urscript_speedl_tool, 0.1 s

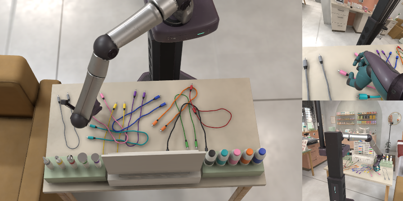R -328 1743 821, -28 94 19, 56 0 83, 12, tips 18 28 106, 18 67 107, 6 44 74, -10 40 66, -22 39 59. Base. Camera 2581, -1 90 44, 100 1 0

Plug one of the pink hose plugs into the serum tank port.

speedl(in_tool([0.024, -0.019, 0.090, -0.05, -0.27, 0.04]), a=5)
rq_move(222)
set_thumb([0.000, 0.000, 0.000])
set_index([0.000, 0.000, 0.000])
set_middle([0.000, 0.000, 0.000])
set_ring([0.000, 0.000, 0.000])
set_little([0.000, 0.000, 0.000])
set_base([0.000, 0.000, 0.00])
